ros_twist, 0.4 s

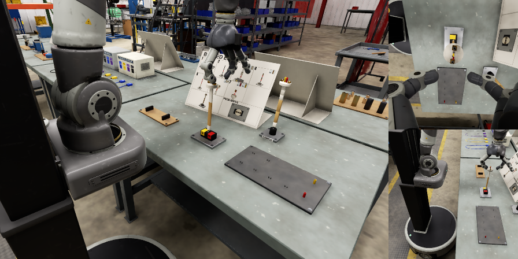R 516 3 266, 0 0 -100, 99 10 0, 53, tips 0 -39 162, 30 125 157, 0 37 165, -30 124 157. Camera -52 -535 504, 56 66 -50, 77 -64 2

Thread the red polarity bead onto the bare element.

twist: {linear: {x: 0.000, y: -0.008, z: 0.002}, angular: {x: 0.00, y: 0.00, z: 0.00}}
gripper: {position: 0.053}
thumb: {thumb_x: 0.000, thumb_y: 0.000, thumb_z: 0.000}
index: {index_x: 0.000, index_y: 0.000, index_z: 0.000}
middle: {middle_x: 0.000, middle_y: 0.000, middle_z: 0.000}
ring: {ring_x: 0.000, ring_y: 0.000, ring_z: 0.000}
